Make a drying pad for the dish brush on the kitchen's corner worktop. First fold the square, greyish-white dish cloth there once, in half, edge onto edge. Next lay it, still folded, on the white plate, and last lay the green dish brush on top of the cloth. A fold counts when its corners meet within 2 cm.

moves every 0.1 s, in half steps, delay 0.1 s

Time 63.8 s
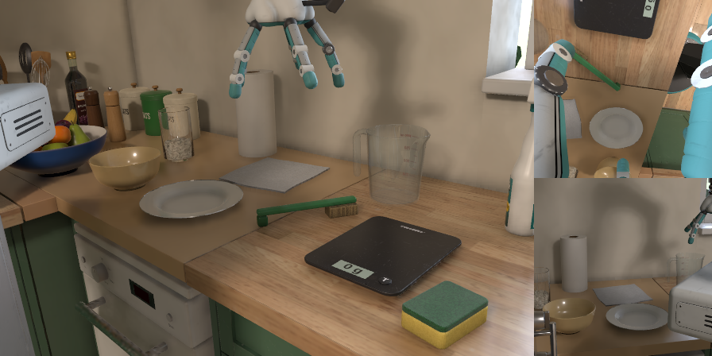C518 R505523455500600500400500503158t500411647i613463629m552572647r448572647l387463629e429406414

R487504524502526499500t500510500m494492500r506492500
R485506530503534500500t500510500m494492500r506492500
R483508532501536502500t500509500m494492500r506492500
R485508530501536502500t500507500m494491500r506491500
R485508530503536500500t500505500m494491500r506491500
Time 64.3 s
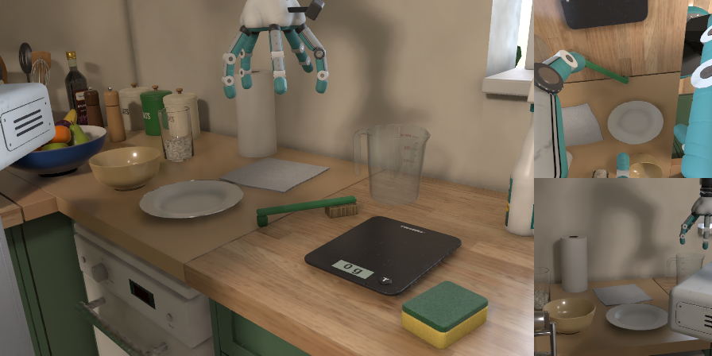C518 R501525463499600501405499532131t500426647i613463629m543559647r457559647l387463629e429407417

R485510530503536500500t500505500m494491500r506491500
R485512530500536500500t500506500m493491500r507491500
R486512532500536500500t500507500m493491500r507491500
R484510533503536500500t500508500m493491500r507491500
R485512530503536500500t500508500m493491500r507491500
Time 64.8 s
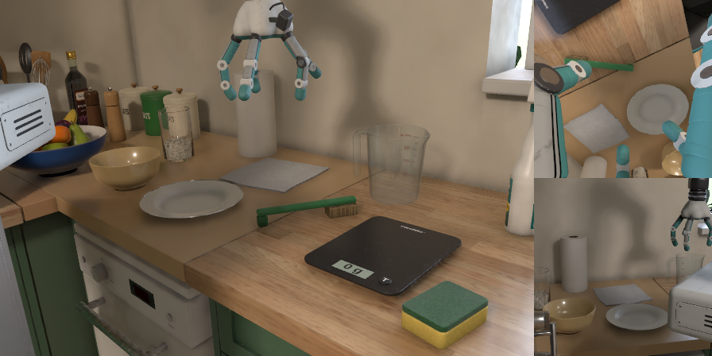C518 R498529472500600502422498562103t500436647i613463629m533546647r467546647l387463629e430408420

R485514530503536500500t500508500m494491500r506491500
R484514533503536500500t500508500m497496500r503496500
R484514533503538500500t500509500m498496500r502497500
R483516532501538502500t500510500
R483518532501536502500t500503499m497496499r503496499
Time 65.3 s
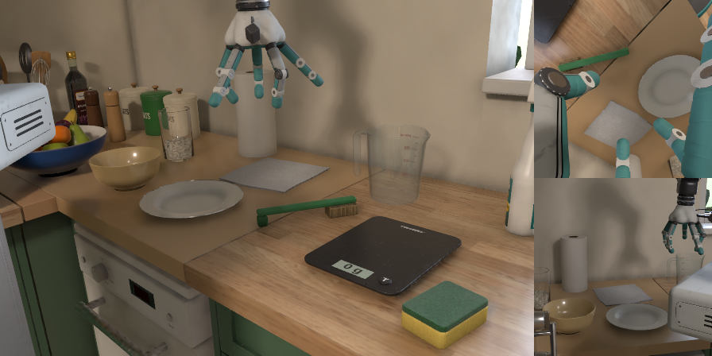C518 R494533481500600504448497585081t500449647i613463629m528538647r472538647l387463629e431410425

R484518533503536500500t500514496i498501502m491488496r509488496l502501502
R483520532503536500500t500503500i500501500m499500500r500499500l500501500
R483520532502536499500t500509499i499500501m497496499r503496499l501500501
R484520533502536499500t500496502i501499499m504506502r496506502l499499499
R484522533501536502500t500497501
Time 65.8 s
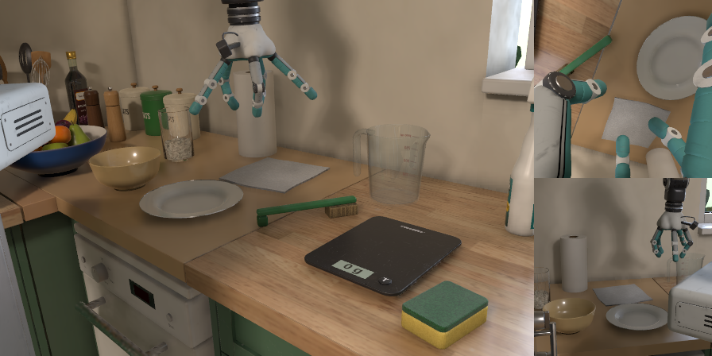C518 R489539490502600505479496598066t500458646i612463630m524533646r476533646l388463630e432413431

R484526533501536502500
R484526533503536500500
R483528534503536500500m501501500
R483528534503536500500
R483532534503536500500
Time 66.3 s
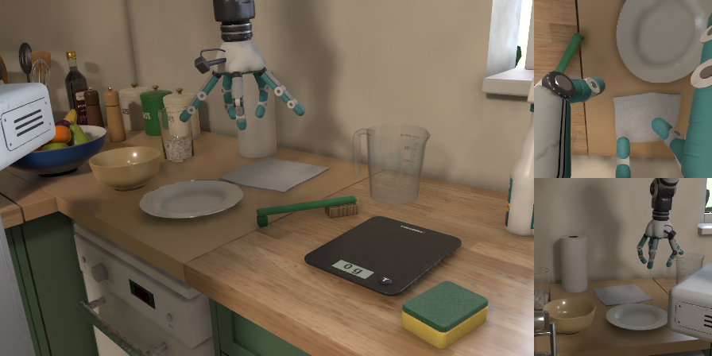C518 R485547500502600505513495599076t500454647i613463629m527537647r473537647l387463629e433418438

R483534534503536500500
R483536534503536500500
R483538534503536500500
R483540534503536500500
R483540534502534499500
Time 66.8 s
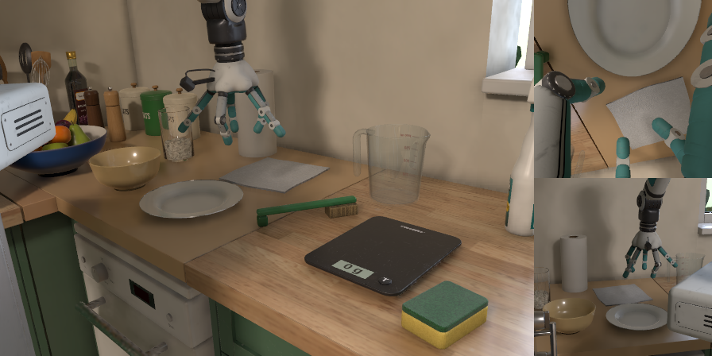C518 R481557510503600506546493589076t500454647i613463629m527537647r473537647l387463629e435424447

R486536529500528500500
R489526523501522502500
R494512509503512500500
hold
R498498497
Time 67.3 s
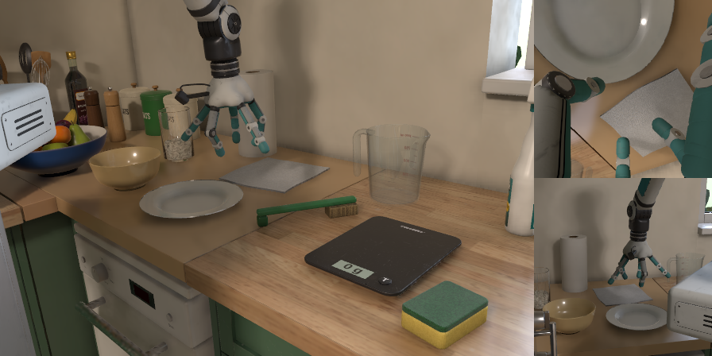C518 R479563515504600506560493580076t500454647i613463629m527537647r473537647l387463629e435429452

hold
hold
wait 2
R499496496
hold
hold
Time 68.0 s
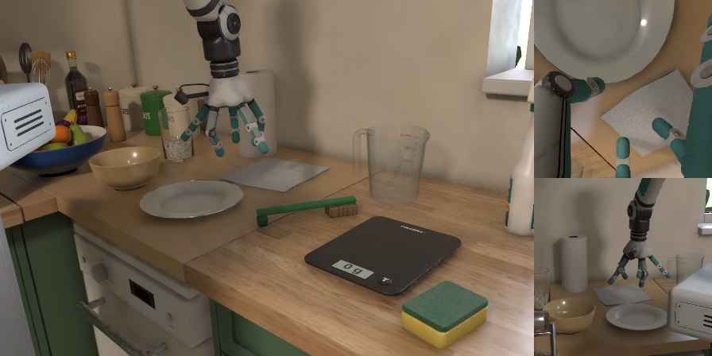C518 R479563515504600506560493580076t500454647i613463629m527537647r473537647l387463629e435429451

R499498498
hold
R502500503
R511506512498500501500
R524514527
R539524544497502502500
R548530557497502502500
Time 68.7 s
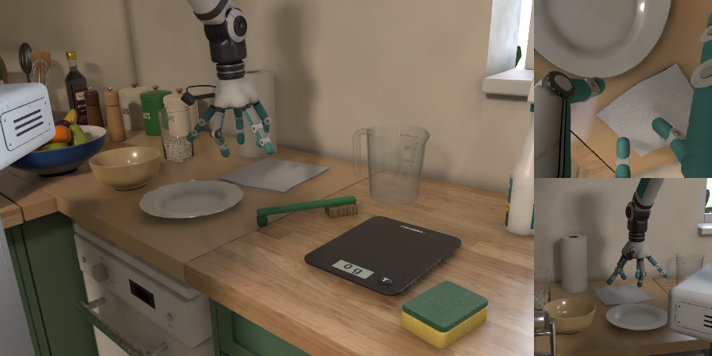C518 R483566521503600504560495580076t500454647i613463629m527537647r473537647l387463629e438436456

R555534564497500502500
R555536564497500502500
R552538559497502502500
R542540549498502501500
R530542535500500500500
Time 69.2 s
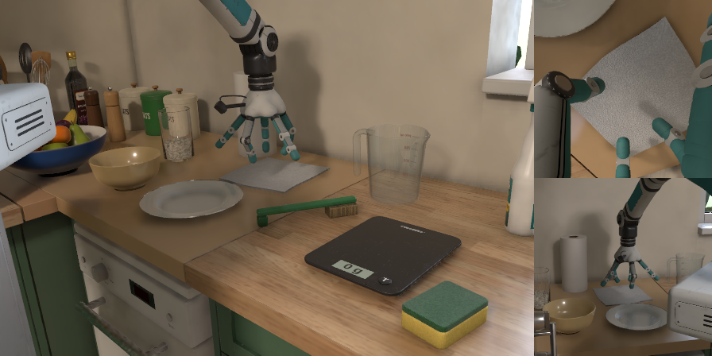C518 R496576536500600500561500579076t500454647i613463629m527537647r473537647l387463629e445456464

R518540522
R509536513
R505530507500500500500
R502526503
R501516502
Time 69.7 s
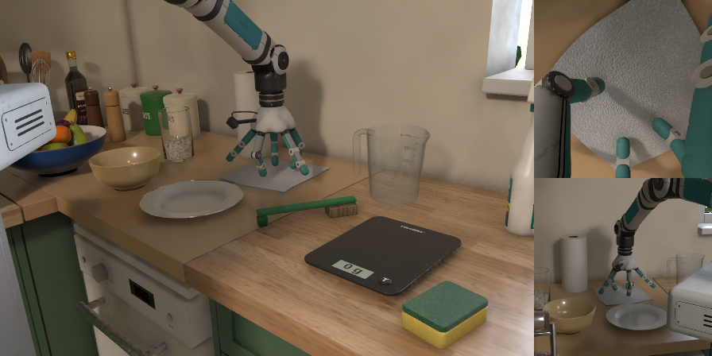C518 R500587541500600499561501579076t500454647i613463629m527537647r473537647l387463629e448475468

R499506498502500499500
hold
hold
hold
R499500498
R499504498
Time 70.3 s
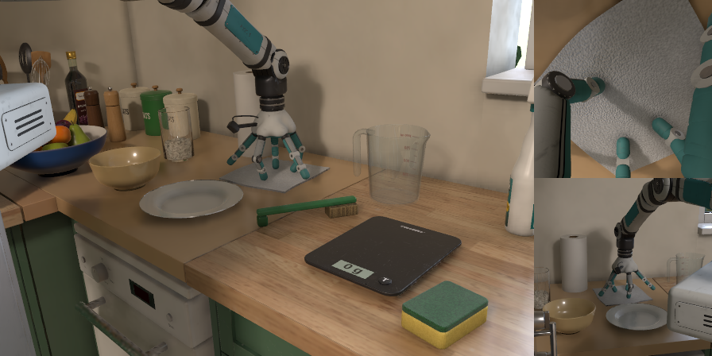C518 R501588541500600500561500579076t500454647i613463629m527537647r473537647l387463629e449476468

Rr499500500
Rm500501500
Rr499501500
hold
R500502497
R510502497r499501500
R522502497
R534502496
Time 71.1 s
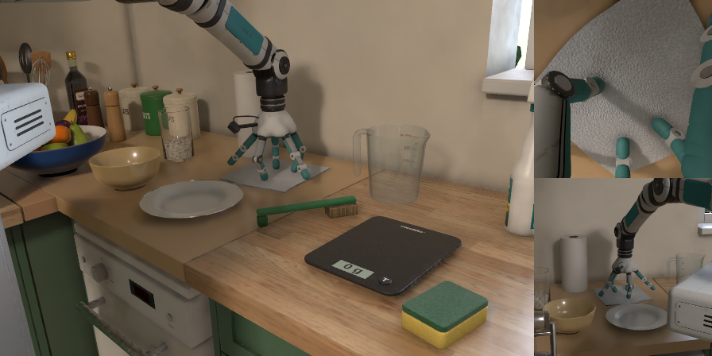C518 R502588542500600500561500580076t500454647i613463629m527536646r473536646l387463629e449479468

R538502495m499502500
R537502496r499502500
R529500496
R516486498t500501499
R504470495
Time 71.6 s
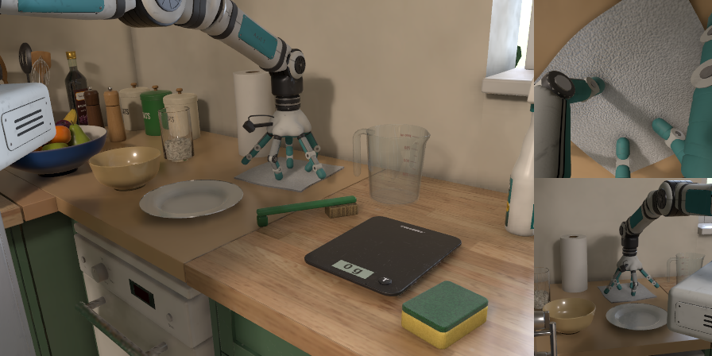C518 R511588541500600500561500580076t500454647i613463629m527537646r473537646l387463629e452488466

R490456485502500499500r500500501
R477450475t500500501m501500500
R466454463503500498500t500499501m501499500r501499500
R459466453503500498500
R455474446503500498500
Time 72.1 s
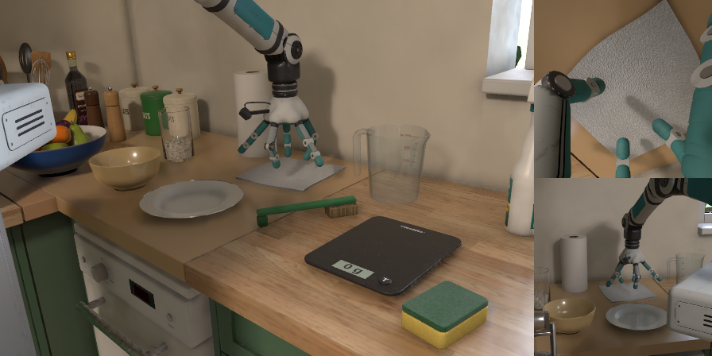C518 R506578536501600502561498579077t500454647i613463629m527538646r473538647l387463629e450462464

R448476441503500498500
R442474436503500498500
R449476443503500498500
R463482458
R481490477500500500500
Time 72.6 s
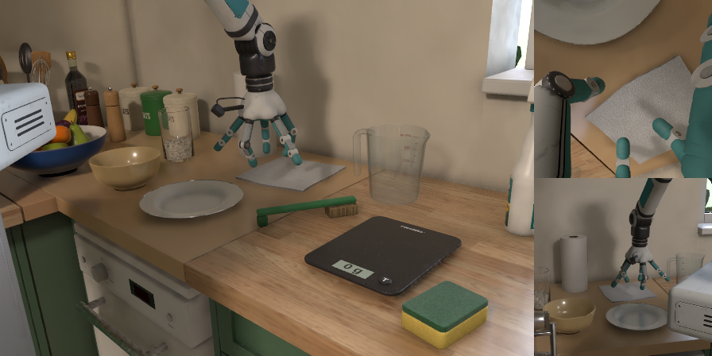C518 R494572521504600506561493579076t500454647i613463629m527537646r473537646l387463629e444441456

R493496490
hold
hold
R499500498
R500512503
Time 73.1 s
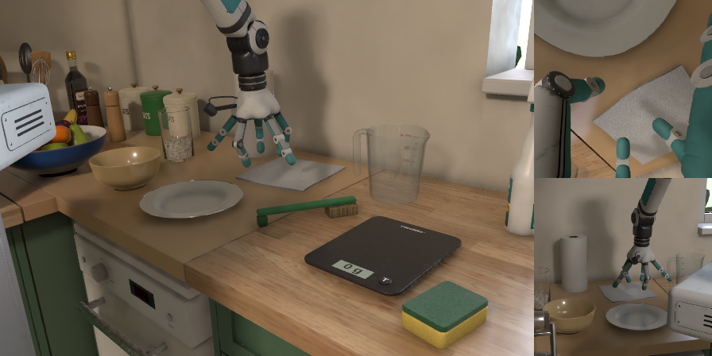C518 R492571519504600506561493579076t500454647i613463629m527537646r473537646l387463629e443440456

R503526510
R504544517
R506556515
R504554509
R501544504
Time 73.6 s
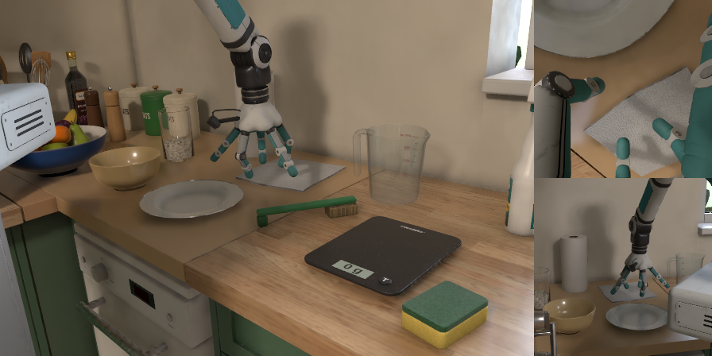C518 R493582523504600505561494579076t500454647i613463629m527537646r473537646l387463629e446450461

R498532501
R499522498
R498510497
hold
R499504498
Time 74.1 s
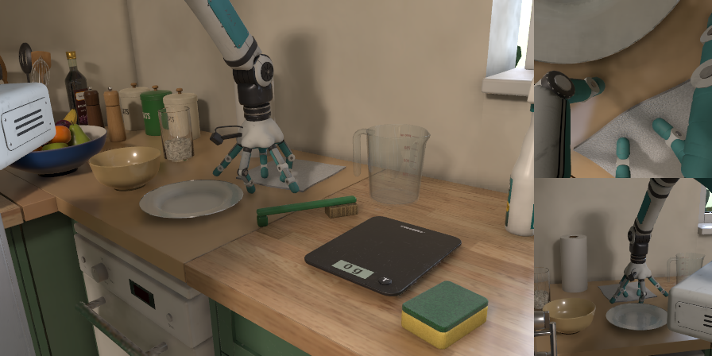C518 R493588523504600505561494579076t500454646i613463629m527537646r473537646l387463629e447454462

hold
Rt500501500m499499500r501499500
Rt500505500m497497500r503496500
hold
Rm497496500r502496500
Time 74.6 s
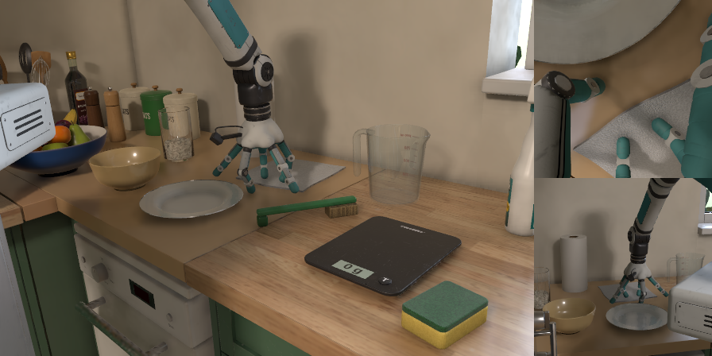C518 R493588523503600505561494579071t500456646i613463629m525535646r475535646l387463629e447454462

Rt500505500m498496500r502496500
Rm498496500r503496500
Rt500505500m497496500r503496500
Rt500505500r503496500
Rm497497500r503496500
Rt500505500m497496500r503496500
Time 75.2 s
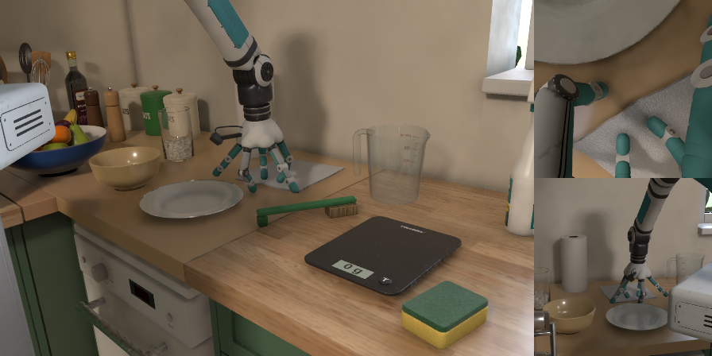C518 R493588523504600505561494579060t500462646i613463629m522530646r478530647l387463629e447454462

Rt500505500r503496500
Rm497496500r503496500
Rt500505500m497496500r503496500
Rt500505500m497496500r503496500
Rm497496500r503496500
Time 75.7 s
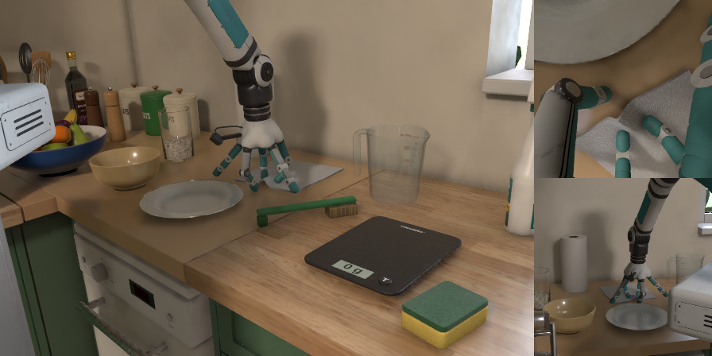C518 R494588523504600505561493579048t500468646i613463629m519526647r482525647l387463629e447454462

Rt500505500m497496500r503496500
Rt500504500m497496500r503496500
Rt500505500m497496500r503496500
Rt500505500m497496500r504495500
Rt500505500m497496500
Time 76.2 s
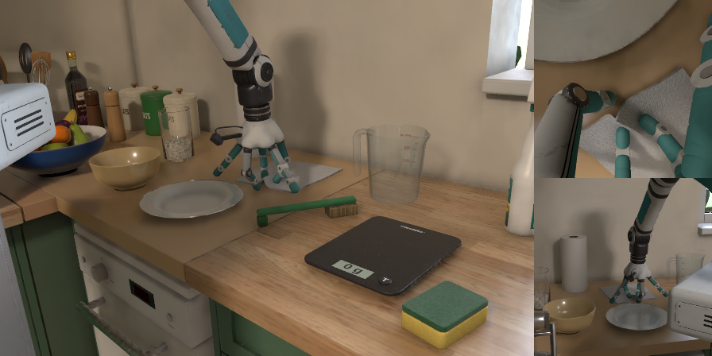C518 R494588524504600506560493579036t500475646i613463629m516521647r484521647l387463629e447454462

Rt500505500m496496499r504495499
Rt500505500m496495499r504495499
Rt500505500r504495499
Rt500505500m496497500
Rt500505500m496497500r501500500
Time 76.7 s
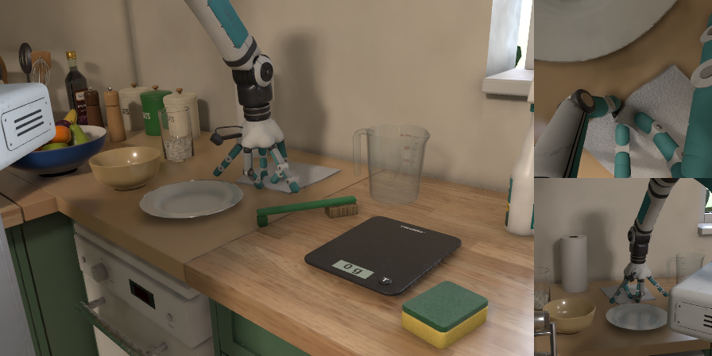C518 R494588524504600506560492579024t500482647i613463629m513516646r487516647l387463629e447454462

Rt500506500m496497500
Rt500506500m499501500
Rt500506500
Rt500506500
Rt500506499
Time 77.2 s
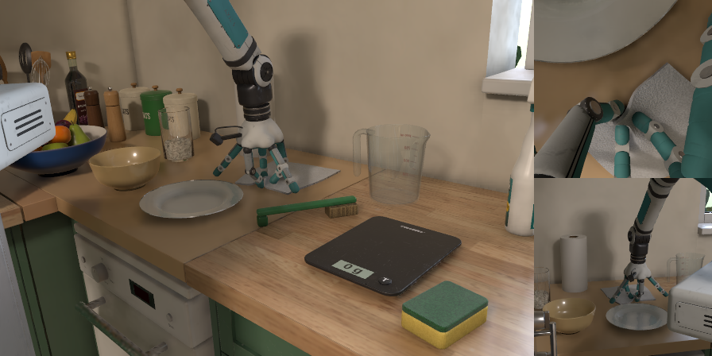C518 R494588524504600506560493579017t500490647i613463629m512515646r487516647l387463629e447454462

Rt500506499
Rt500506500
Rt500505501
Rt500509497m496496498r504495497
Rt500519485i497501503m489486491r512485490l503501503
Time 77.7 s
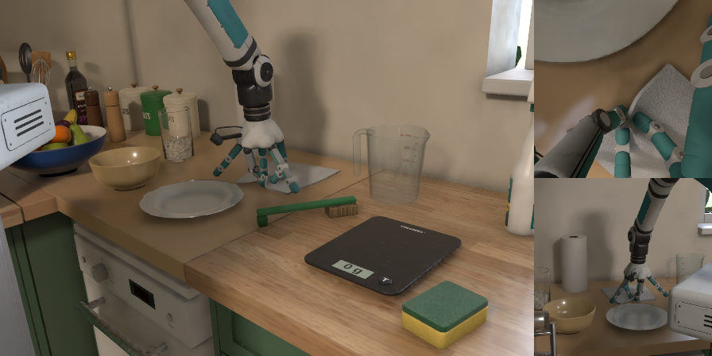C518 R494588524504600506561493579012t500498648i613463629m512515646r488516647l387463629e447454462

Rt500528473i494502505m483477482r518477482l506502505
Rt500530470i493503506m482475480r518475480l507503506
Rt500530472i494502505m482477481r517477481l506502505
Ri494502505l506502505
Ri494502505l506502505
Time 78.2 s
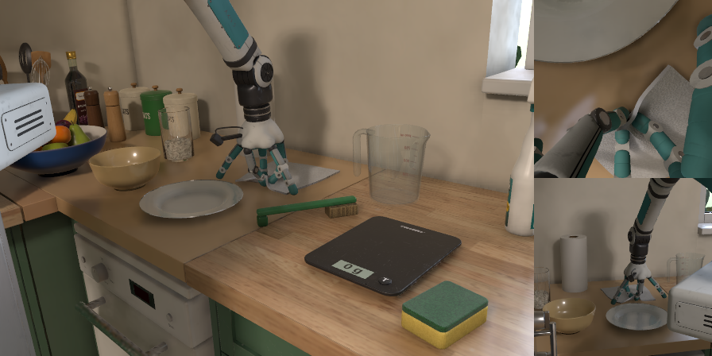C518 R494589524504600506561493579006t500499646i605466636m510512644r490512645l395466636e447454462

Ri494502504l506502504
Ri497501502m483478482l503501502
Ri498501501l502501501
Ri497501502l504501502
Ri496501502
Ri496501502l505502503
Rl505502502
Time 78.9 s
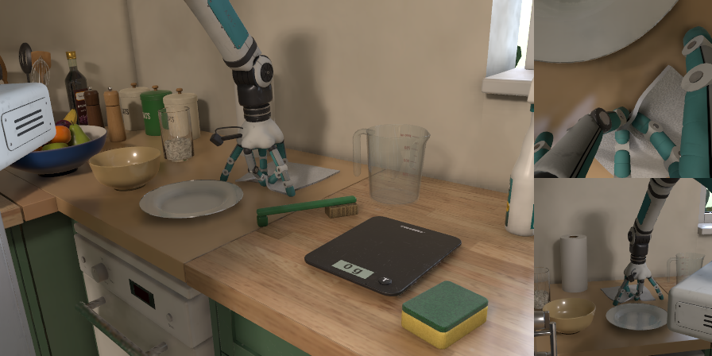C518 R494589524504600506561493579006t500499646i595469642m510512644r490512645l405469642e447454462

Ri496501502
Ri496502502l503501502
Rl503501501
Ri497501501
hold
Ri498500501
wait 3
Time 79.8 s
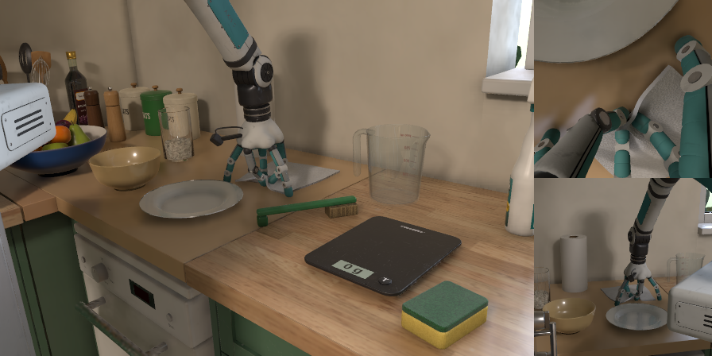C518 R494589524504600506561493579006t500499646i589471645m510512644r490512645l411471645e447454462

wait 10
R497500495
R497492495
R495482493
R494472492
R492466489
R491470487
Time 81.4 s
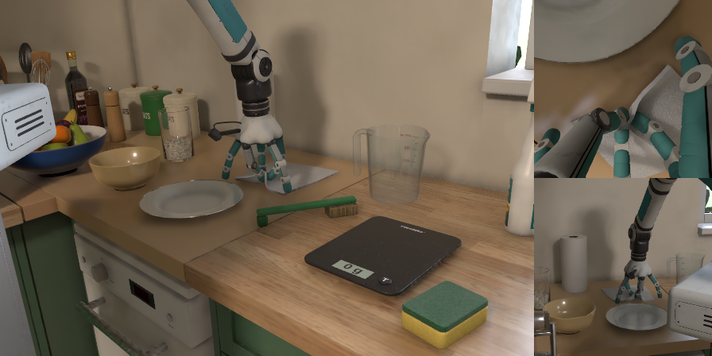C518 R493584522504600506560493579006t500499645i589471645m511512644r490511644l411471645e446450460

R492480489
R495490493
hold
R498498497
hold
R500494500
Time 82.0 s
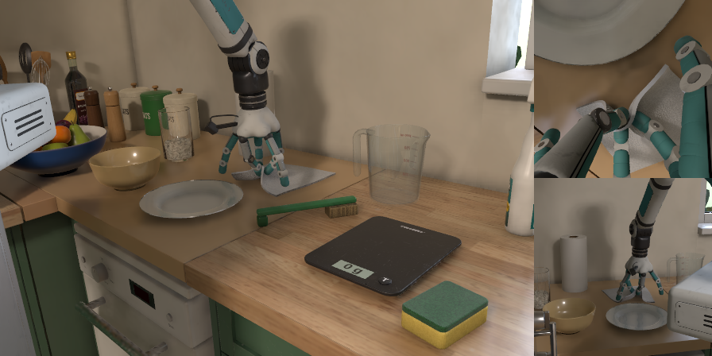C518 R492581521504600506561493579006t500499645i589471645m511512644r489511644l411471645e445447459

R507480510
R518464522502500499500
R533452540
R546450558502500499500
R554472569502500499500
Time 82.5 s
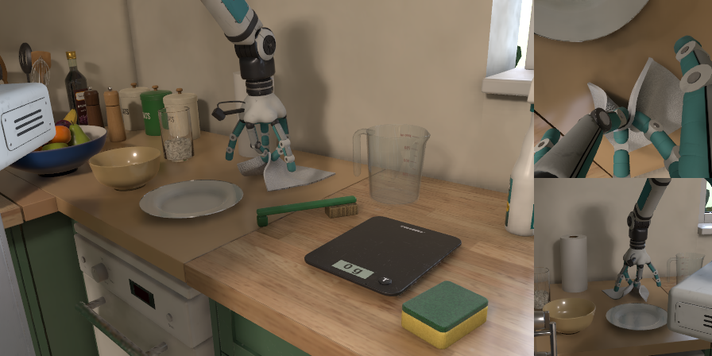C518 R499572529504600506560492579006t500499645i589471645m511512644r489511644l411471645e446449460

R555496571502500496500
R551520564
R545534556503500498500
R537540545
R530534535
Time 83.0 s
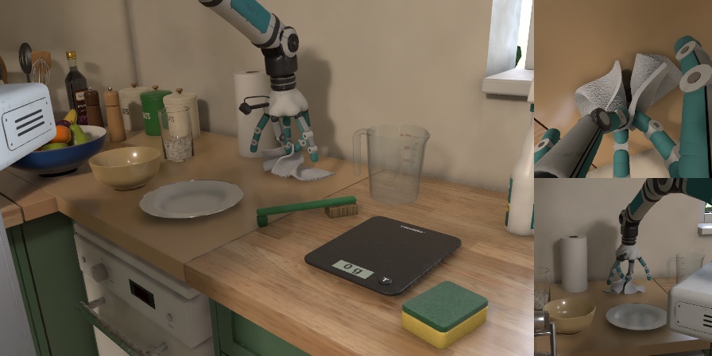C518 R512578546506600507560491579006t500499645i589471645m512511644r489511644l411471645e451476467

R518524522503500498500
R506510508
hold
hold
hold
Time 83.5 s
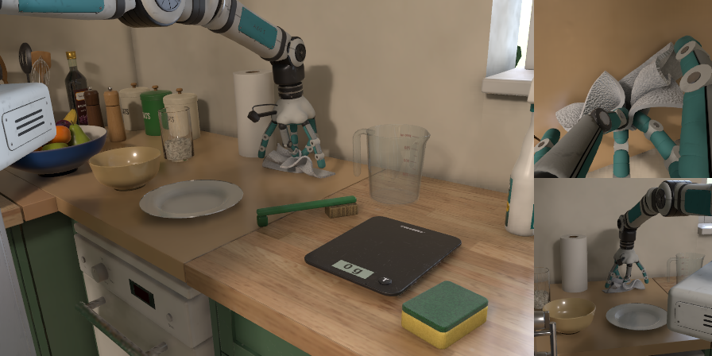C518 R514581549506599508560489579006t500499645i589471645m512511644r489511644l411471645e451486467

hold
R491494487
R481492474
R471488459500500500500
R464490447498500501500
R460490440
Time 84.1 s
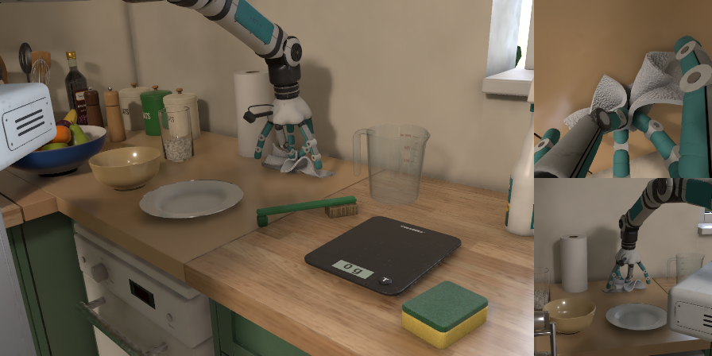C518 R510580543506599509560489579006t500499645i589471645m512511644r489511644l411471645e450469465

R456496435497500502500
R456500435
R458504437497500502500
R458506441497500502500
R461510445
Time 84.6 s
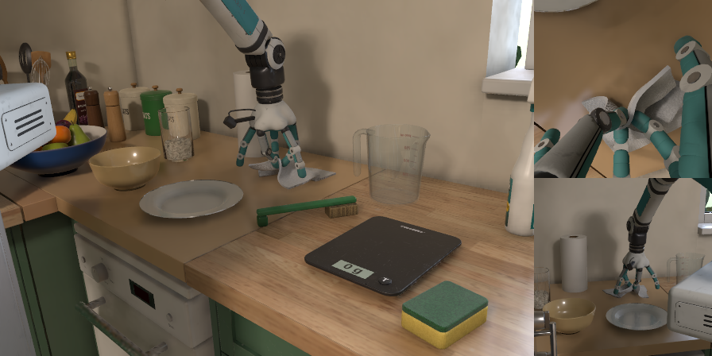C518 R499581527505600507560492579006t500499645i589471645m512511644r489511644l411471645e448452460

R469510453
R478506466
R487502482498500501500
hold
hold
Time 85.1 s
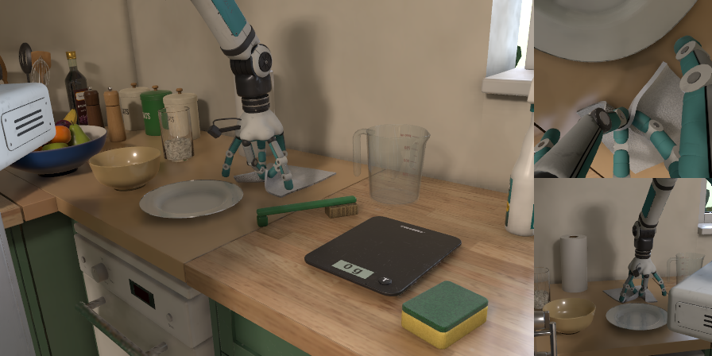C518 R493583518505600506560493579006t500499645i589471645m512511644r489511644l411471645e446447459

hold
hold
R500506500
R502512503498500501500
R505516507497500502500
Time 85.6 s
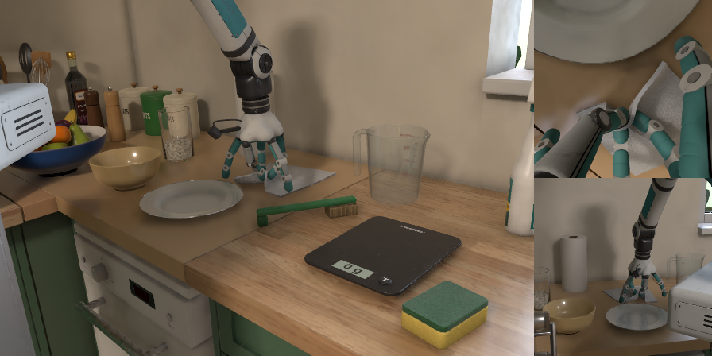C518 R494584519504600505560494579006t500499645i589471645m512511644r489511644l411471645e447449459

R505516507
R503516505498500501500
R504512502498500501500
R501508502
hold
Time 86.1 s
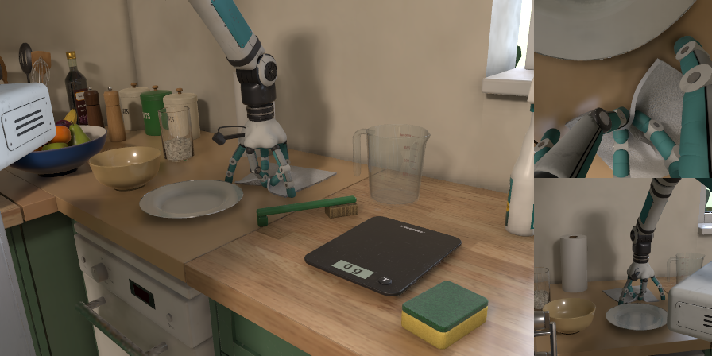C518 R495588520503600503560496580006t500499645i589471645m512511644r489510644l411471645e448454461

hold
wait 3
Rt500530473r517481483
Rt500520482i505499498m486486488r513487488l495498498
Rt500494496i513496492m499504498r500505498l486495492
Rt500466501i516495490m511520502r488521502l481494489
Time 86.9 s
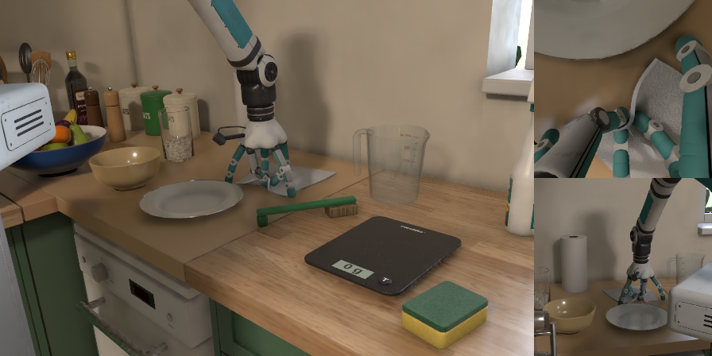C518 R495588521503600503560496580007t500497645i594470643m512510643r489510643l406469643e448454461

Rt500459503i519494486m513525503r486525503l482494488
Rt500467502m514522503r486522503l488496490
Rt500485500m510515502r490515502
Rt500495500m506510501r494510501l496499497
Rt500499500m504507501r496507501
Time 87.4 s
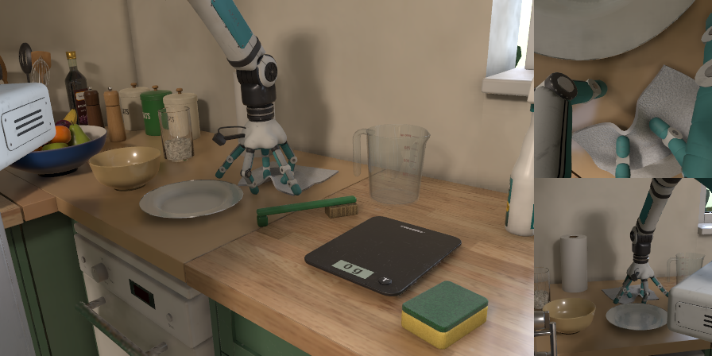C518 R495588520503600503560496580072t500457646i612464630m526536646r474536646l390464632e448454461

Rt500501500
Rm502502501r498502501l499500499
Rm501500500r499500500
Rm500499500r500499500
Rm499498500r501498500
Rm499497500
Rm498497500r502497500
Rm498496500
Rr502496500
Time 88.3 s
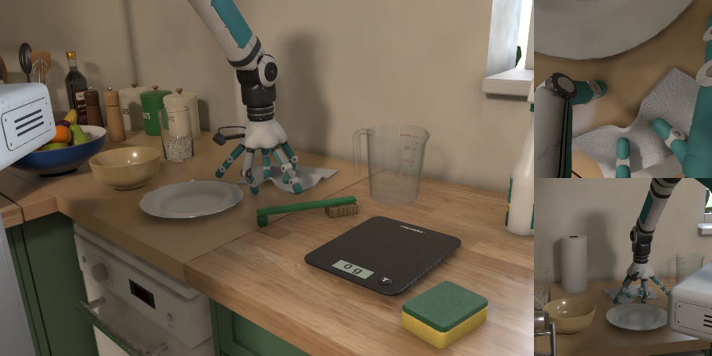C518 R495588521503600503560496580071t500458646i612464630m526535647r474536647l388464629e448454461

Rm498497500
Rm498497500r502497500
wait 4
Rr501499501
hold
hold
hold
Rm500500501
hold
R498500497m500501500r501500499
R498490497
R498476497r500500499
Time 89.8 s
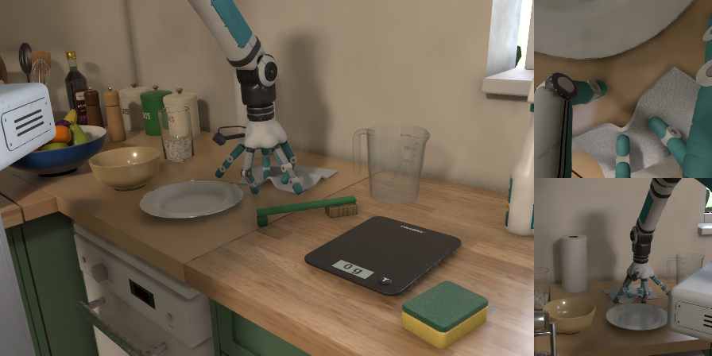C518 R495588520503600503560496580067t500458646i612464630m524534647r476533647l388464629e448454461

R499458498
R503444500r499501500
R509440509497500502500
R514440520495500503500
R516454523
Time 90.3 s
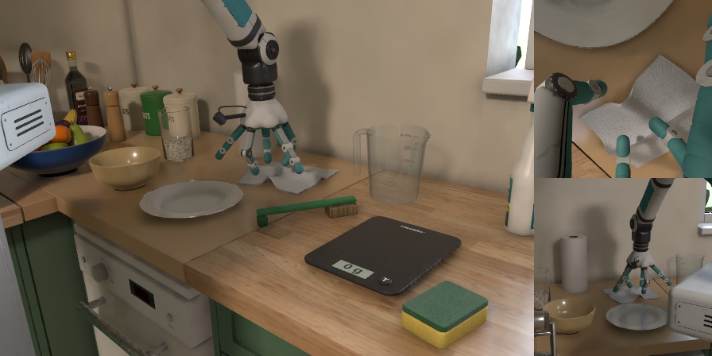C518 R497574523501600501560498580068t500458646i612464630m524534647r476534646l388464629e447448459

R513468518498500504500
R507484507
hold
R498498497
hold
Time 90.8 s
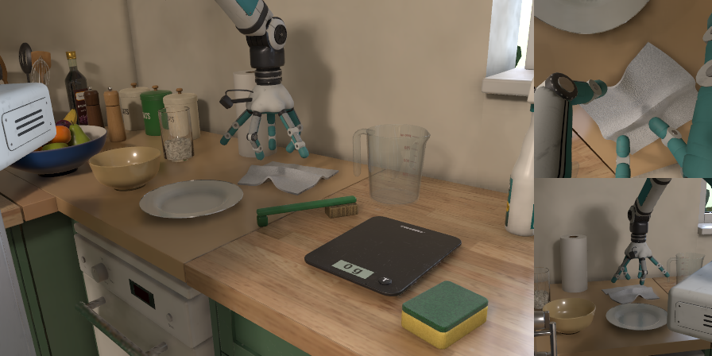C518 R499570525500600500561500580068t500458646i612464630m524534647r476534646l388464629e447449459

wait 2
Rt500497500i499500500m502502500r498502500l501500500
Ri487504510l512504510
Ri483506512m502502500l517505513
Ri483506512l517506512
Ri482506510l518506511
Ri481506509l519506509
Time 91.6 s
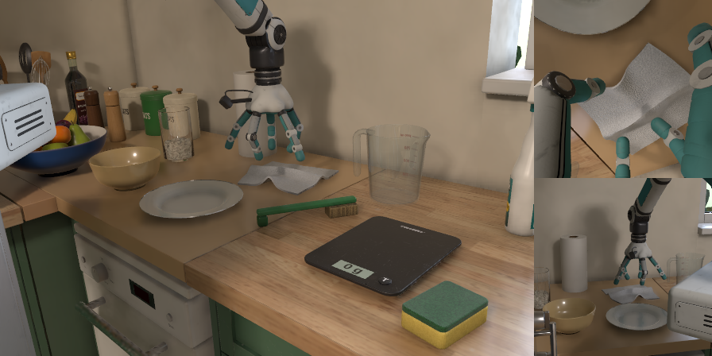C518 R499570525500600500560500580074t500455646i596469642m526536647r474536646l404469642e447449459

Ri481506508l519506508
Ri480506506l519506506
Ri481506504l516505504
Ri485505502l512504502
Ri489504501l509503501
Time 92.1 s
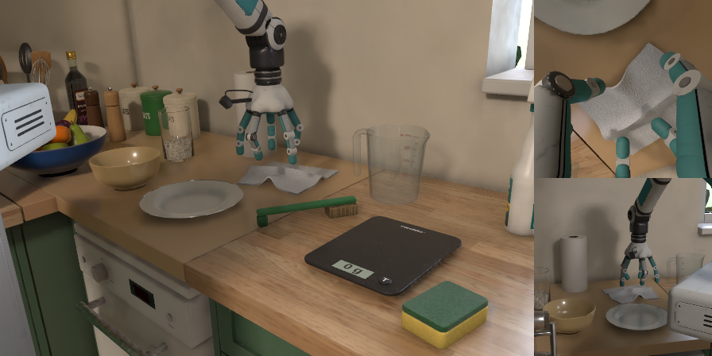C518 R499570525500600500560500580074t500455646i567478652m526536647r474536646l431478652e447449459

Ri491503500l508502500
R500500500i492502499l507502500
R505508511i493502499l506502499
R512518523i494502498l506502499
R521534539i494502498l506502499
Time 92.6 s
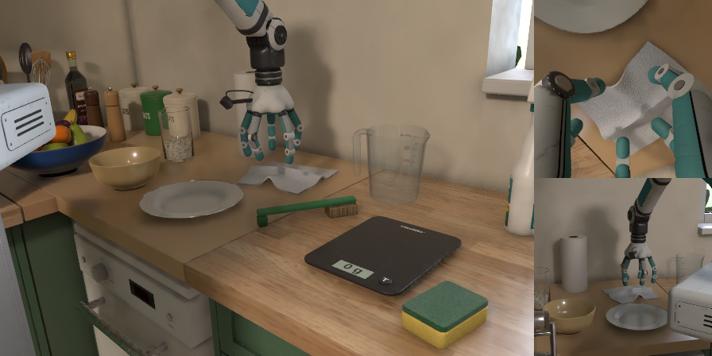C518 R500572527500600500560500580074t500455646i554482651m526536647r474536646l442481652e448453461

R526548547i494502498l506502498
R519554538i494502498l506502498
R511550522i494502497l506502498
R503540508l506502498
R500530500l506502497
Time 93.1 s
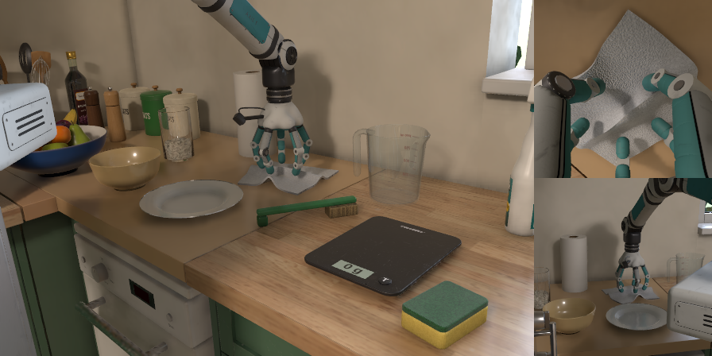C518 R505585536499600500560501580074t500455646i544486648m526536647r474536646l451484649e451473466

R499514498l505502497
hold
hold
hold
Rt500488500i514496500m508512500r493510500l487496500
Rt500480500i519494501m512516501r488516501l481494501
